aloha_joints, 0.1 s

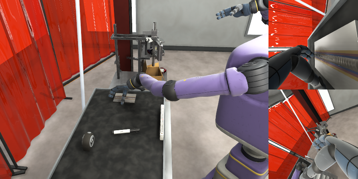R joints 99 37 -51 137 -113 89 -21, 371 -51 472, 30 90 -31, 86 -39 -32, 83, tips 17 -11 104, 26 92 107, 7 92 107. L joints 63 30 -71 48 10 -62 36, 651 463 21, -7 67 -74, -98 -18 -7, 83, tips 17 9 105, 26 -89 106, 7 -89 106. Torso joints 471. Camera -213 979 741, 67 -50 -55, -61 -79 -2
[1.103, 0.531, -1.237, 0.836, 0.171, -1.089, 0.622, 1.00, 0.017, 0.009, 0.105, 0.026, -0.089, 0.106, 0.007, -0.089, 0.106, 1.734, 0.651, -0.895, 2.398, -1.979, 1.559, -0.373, 1.00, 0.017, -0.011, 0.104, 0.026, 0.092, 0.107, 0.007, 0.092, 0.107, 0.471]

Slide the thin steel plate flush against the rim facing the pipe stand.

[1.091, 0.524, -1.238, 0.857, 0.157, -1.111, 0.642, 1.00, 0.017, 0.009, 0.105, 0.026, -0.089, 0.106, 0.007, -0.090, 0.106, 1.734, 0.651, -0.895, 2.399, -1.979, 1.559, -0.373, 1.00, 0.017, -0.011, 0.104, 0.026, 0.092, 0.107, 0.007, 0.092, 0.107, 0.471]
